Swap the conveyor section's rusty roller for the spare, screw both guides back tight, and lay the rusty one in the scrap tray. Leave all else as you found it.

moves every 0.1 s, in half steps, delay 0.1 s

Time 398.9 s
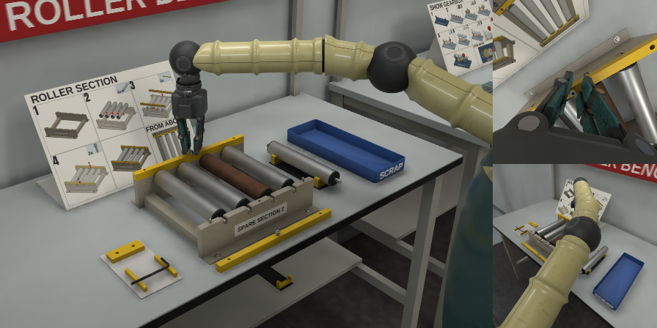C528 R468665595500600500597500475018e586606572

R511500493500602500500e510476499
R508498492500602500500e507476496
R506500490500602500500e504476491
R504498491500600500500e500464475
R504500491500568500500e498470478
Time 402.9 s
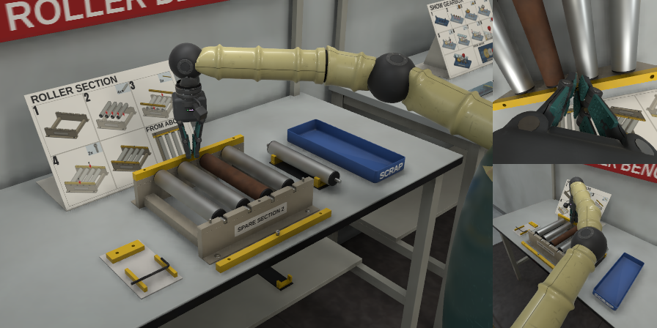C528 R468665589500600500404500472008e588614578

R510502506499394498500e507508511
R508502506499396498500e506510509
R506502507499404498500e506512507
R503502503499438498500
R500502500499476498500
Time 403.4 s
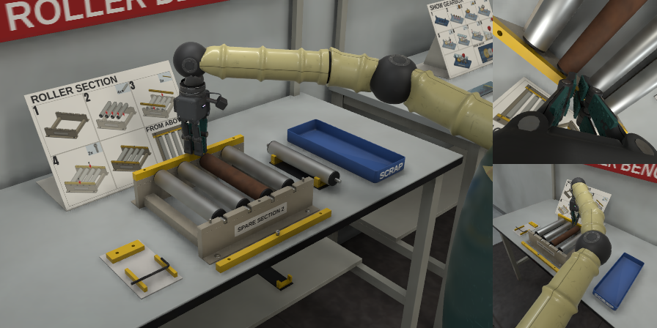C528 R471665591500600500465500406008e590616581

hold
R499502498500500500500
hold
hold
R499502498500500500514
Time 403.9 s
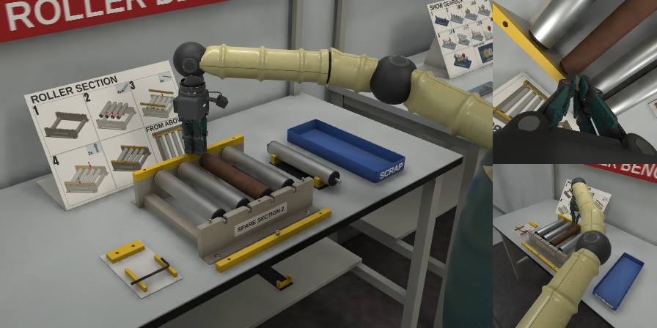C528 R471665591500600500470500405008e590616581

R499502498500500500510
hold
hold
R502498499500506500500
R498498494500538500500e498482492
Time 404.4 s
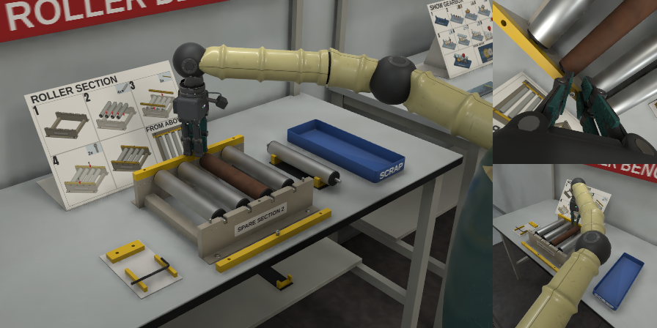C528 R470665591500600500469500405018e590617581

R495500491500578500500
R493498489500598500500e493488489
R492498492500604500500e495496489
R491500496500606500500e490494486
R489500497500606500500e490494484
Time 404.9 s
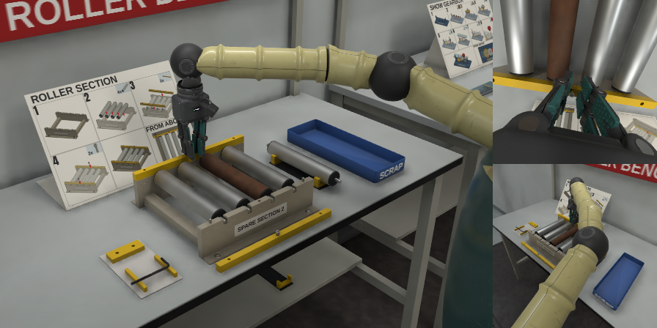C528 R469665589500600500411500453018e589613579

R489498497500606500500e491494484
R490500501500604500500e491494484
R491500505500606500500e485496483
R489500505500608500500e489496482
R489500505500610500500e487498483
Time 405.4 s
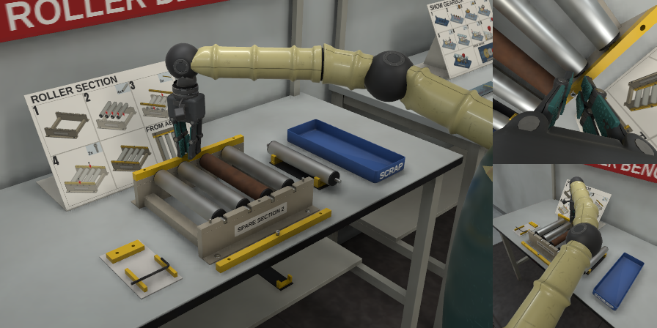C528 R466665589500600499413500549018e585612574

R492500508502612499500e490498484
R495500512502610499500e494498487
R497498511500608500500e495496489
R499498511500606500500e497494490
R501498510500606500500e498494494
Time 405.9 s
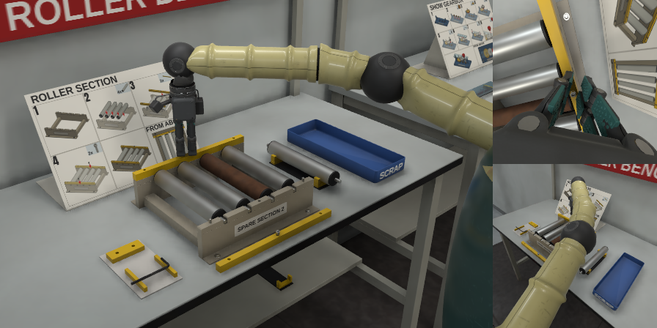C528 R464665592500600500497500600018e583611570

R503498512500606500500e501492498
R507500511500604500500e505490503
R508500508500604500500e507488504
R510500508500604500500e510484506
R510500506500602500500e510484506
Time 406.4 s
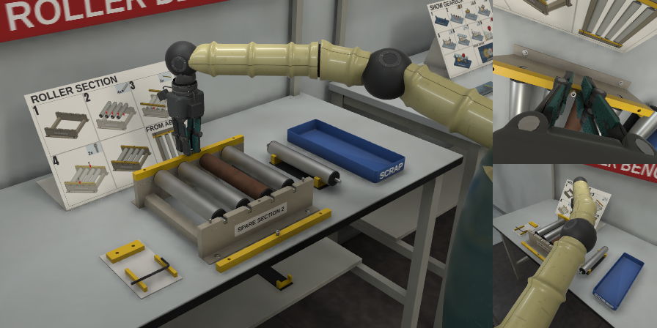C528 R465665595500600500575500566018e583609570

R511498503500600500500e510484508
R510498499500600500500e512482505
R510500499500600500500e511478501
R512500497500600500500e511476501
R511498495500602500500e510476499
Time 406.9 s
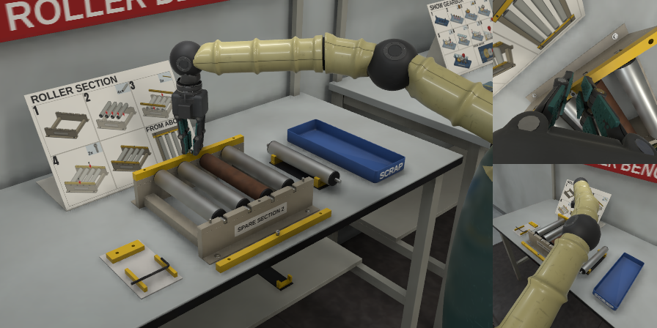C528 R468666595500600500595500468018e586604571

R511498493500602500500e508476498
R508498492500602500500e507476494
R506498490500602500500e504476491
R504500491500590500500e501480489
R503500495500552500500
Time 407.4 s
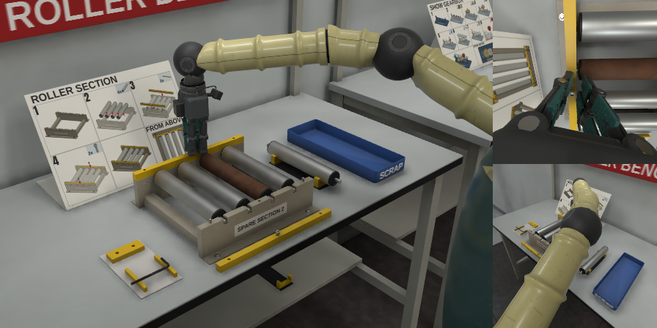C528 R471665593500600501530500405018e588597570

R501500498500518500500
hold
hold
R500498500500498500482
hold
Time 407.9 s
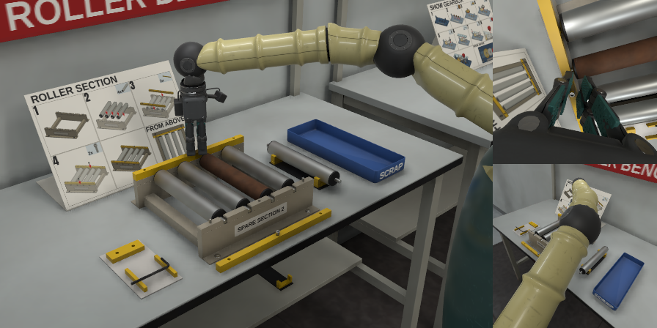C528 R471665593500600500515500401018e588596569

R500500500
R499500498
R499500498500488500500e502510508
R499500502498450501500e505534528
R495500505498414501500e503540526
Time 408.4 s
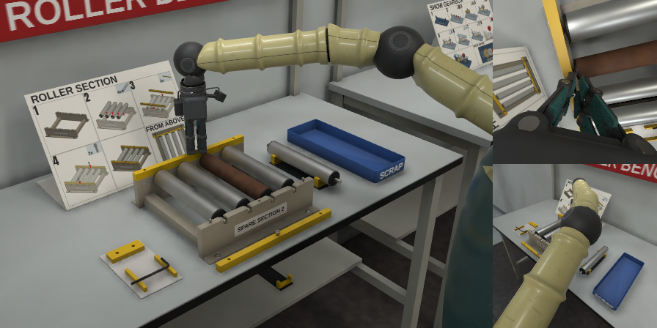C528 R471665593500600501523501403009e588596570

R493500506498400501500
R491500505500398500500e495528505
R490500503500398500500e493528504
R488500501498398501500e491526498
R487500499500396500500e488522495
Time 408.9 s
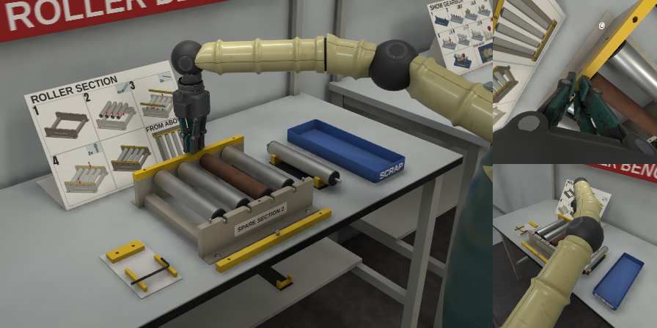C528 R469665596500600500591500459009e587605573

R487500497500396500500e488522493
R488500495498398501500e488520493
R488500493498398501500e490518492
R489500490500396500500e490516492
R491500490500396500500e492512494
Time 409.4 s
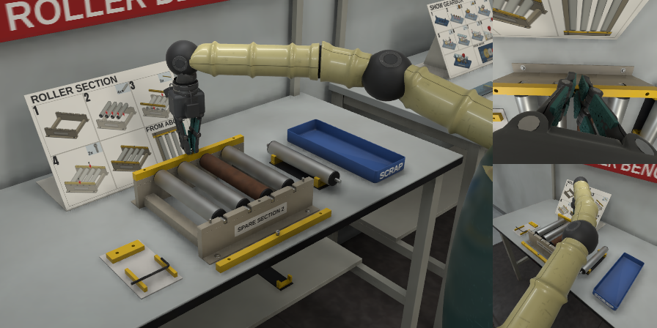C528 R466665595500600501586499551009e584610571

R493500488498394501500e495512497
R494500487498392501500e498510501
R496500486498392501500e501508502
R498500486498394501500e501506504
R500500485498394501500e504506507
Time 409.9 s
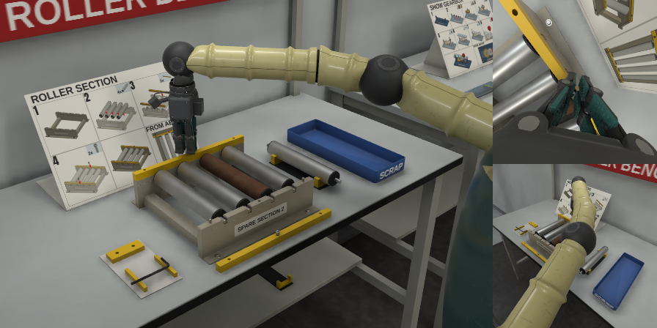C528 R464665593500600500505500600009e582613571

R503500487500394500500e507504511
R505500488500394500500e507504512
R508500490498392499500e509506512
R510500491498390499500e510504514
R511500493500392500500e513504519
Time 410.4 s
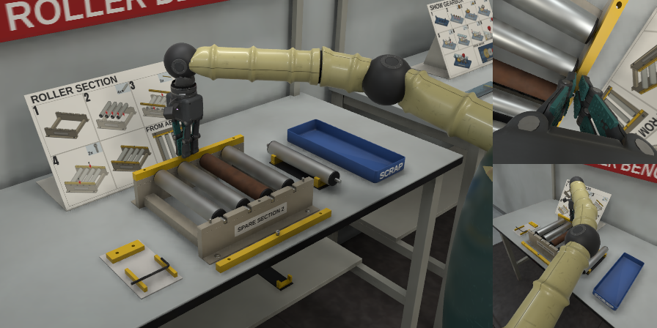C528 R465665590500600500419500558009e584614574

R511502495500394500500e513502517
R510502499499394498500e512508513
R511502501499394498500e510508514
R509502504498394499500e509508512
R508502506500394500500e507508512
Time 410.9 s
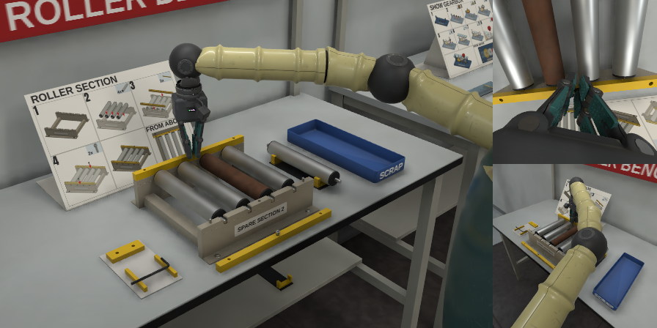C528 R469665589500600500407500463009e588615578

R506502507500394500500e507510511
R505502509500398500500e505510509
R502502508500414500500e503508505
R501502504500452500500
hold
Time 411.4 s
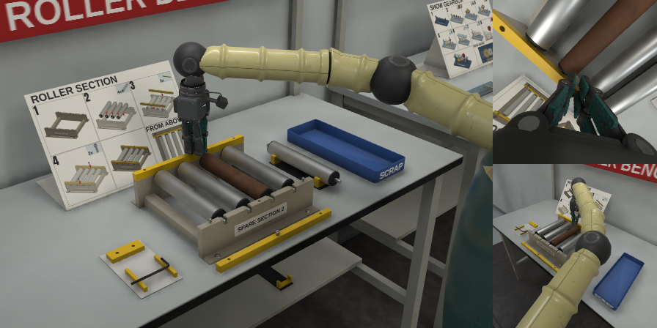C528 R471665591500600500469500405009e590617581

hold
R498502499500500500514
R498502499500500500509
hold
hold
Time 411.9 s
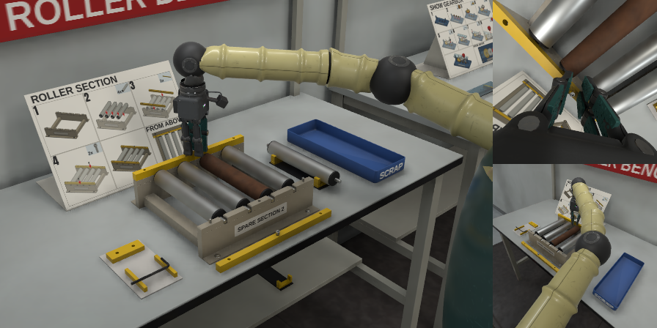C528 R470665591500600500471500404018e590617581

R500500500500504500500
R499500496500536500500
R495500491500574500500
R493498489500596500500
R494496491500604500500
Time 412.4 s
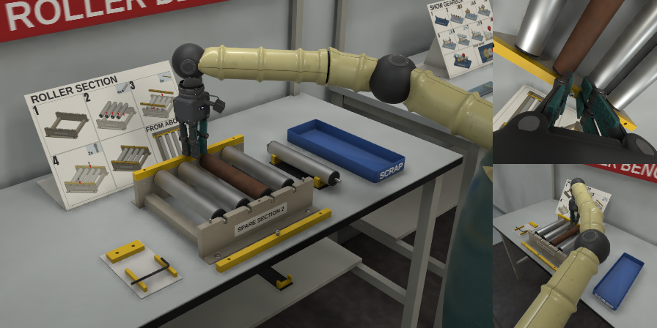C528 R470666590500600500439500421018e589616580

R492498494500606500500e488490487
R491500496500606500500e488496487
R489500497500606500500e488496485
R487498499500606500500e487496483
R488498503500606500500e485496481
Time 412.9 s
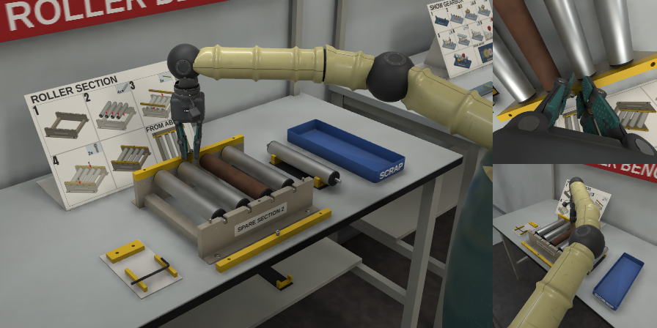C528 R467665589500600500400500508018e587613576

R489500505500608500500e487496481
R491500506502610499500e487498483
R492500508500608500500e490498486
R494500510500606500500e491498488
R496500509500606500500e493496489
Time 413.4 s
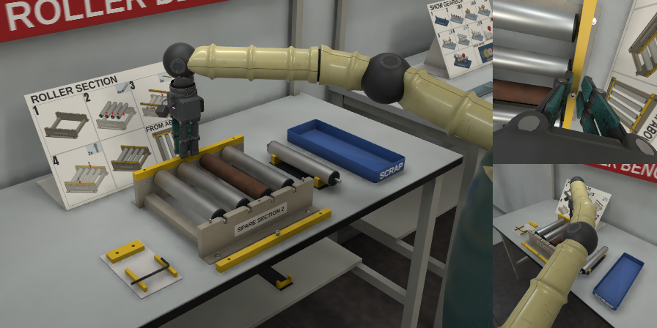C528 R464665591500600500454500589018e583612572

R498500509500606500500e496496493
R501498512502606499500e500494494
R504498514502606499500e501494498
R505500511500606500500
R506500509500604500500
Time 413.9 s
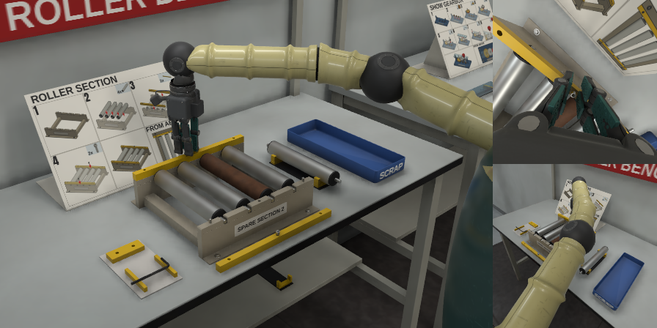C528 R464665594500600500541500591018e582611570

R510498508500604500500
R512498505500602500500e513486509
R512498505500600500500e513488511
R511502501500600500500e512484507
R510500499500602500500e513478503
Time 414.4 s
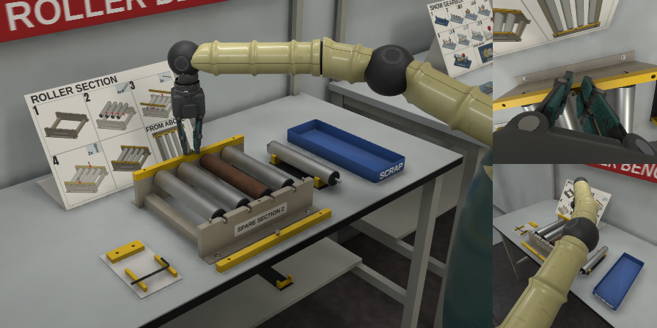C528 R467665596500600500600500509018e584607571

R511498495500602500500e511480503
R511498495500602500500
R511500493500600500500
R508498492500600500500e507476496
R506498490500600500500e507478494
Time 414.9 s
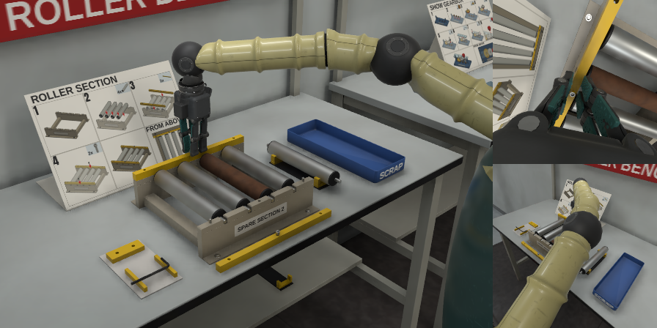C528 R470666594500600501566500425018e587601571

R504500491500596500500e504480491
R502500493500564500500
hold
hold
hold
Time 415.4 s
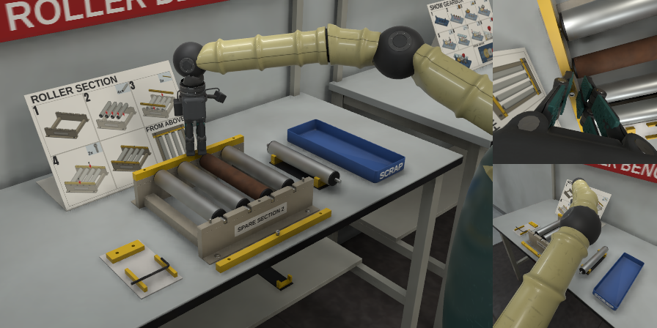C528 R471665593500600500515500401018e588596570

R500500500500500500482
hold
hold
hold
R499498498500480500500e503514512
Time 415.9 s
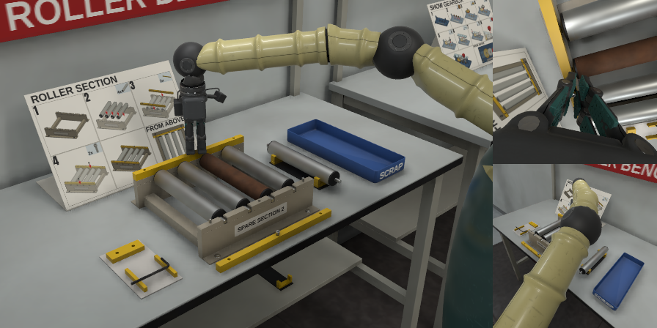C528 R471666593500600500515500401009e588597570

R499498502500442500500e505536528
R496498507498410501500
R494498508498398501500e495532512
R491498506500398500500e495526503
R491498505500400500500e492524500
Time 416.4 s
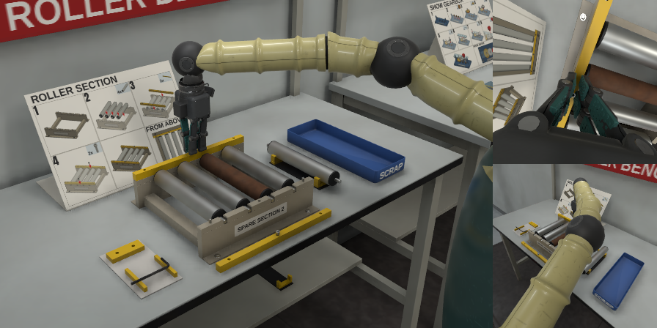C528 R470666595500600500573500431009e588603574

R490498503500398500500e491522498
R490498501500398500500e489522497
R489498499500400500500
R489498497498398501500
R488498495498398501500
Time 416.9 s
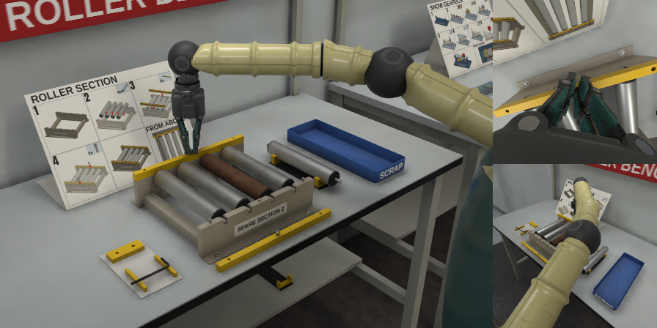C528 R467666596500600501598500519009e585609573

R490498492500400500500e492516494
R492498492501400502500e494514500
R493498489498398501500e495514497
R495498489500396500500e496510499
R497498488498394501500e501506502
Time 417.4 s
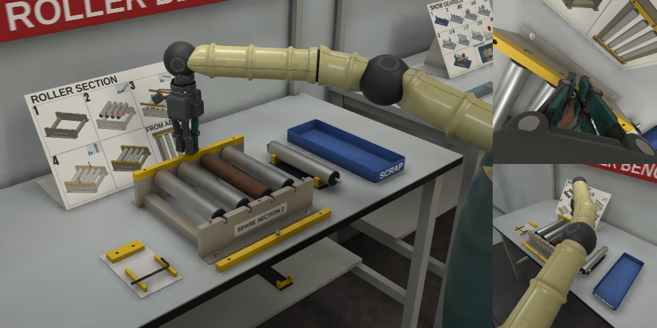C528 R464665594500600500542500591009e582613571

R499498488498394501500e501504504
R501498487500394500500e503502505
R503498487500392500500e506502509
R505498488498390501500e510504514
R508498490498392501500e510502516
